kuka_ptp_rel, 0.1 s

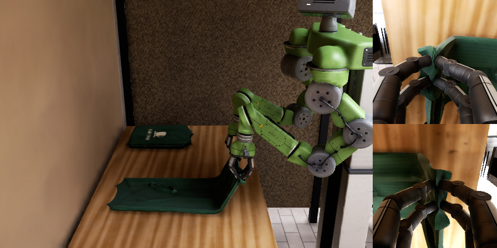R joints -24 -52 82 90 115 150 -40, 349 -89 970, 11 0 -99, -99 -1 -11, 2, tips 19 -6 145, 18 12 145, -18 14 146, -18 -4 146. L joints -22 -48 74 97 68 -160 -88, 347 103 971, 11 0 -99, 99 1 11, 1, tips 18 6 145, 18 -11 145, -18 -12 146, -18 6 146. Torso joints 745. Base. Camera 471 1455 1731, 5 -93 -37, -100 -5 -3

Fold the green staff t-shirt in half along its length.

R: PTP_REL {A1 0.71, A2 1.02, A3 2.48, A4 -3.03, A5 -0.85, A6 1.11, A7 -1.63}
R: GRIP(0.0)
L: PTP_REL {A1 0.17, A2 1.26, A3 0.41, A4 -0.56, A5 -0.37, A6 -0.24, A7 -0.28}
L: GRIP(0.0)
